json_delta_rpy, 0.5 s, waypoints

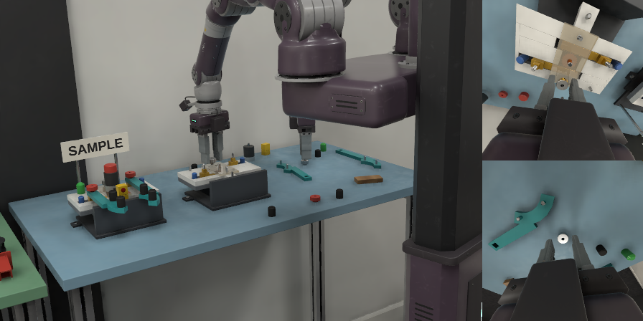R 483 -294 36, 1 -1 -100, 72 -70 1, 37. L 536 29 89, 1 0 -100, 10 99 0, 30. Base. Camera -671 1072 527, 70 -66 -27, -70 -71 -5

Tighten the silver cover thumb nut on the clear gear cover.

{"right": {"position": {"x": 0.3, "y": 0.0, "z": -0.2}}, "left": {"position": {"x": 0.8, "y": -0.7, "z": -0.1}, "rotation": {"roll": -0.3, "pitch": 0.3, "yaw": 35.2}}, "base": {"forward": 0.1, "left": 0.0, "turn_left": 0.0}}
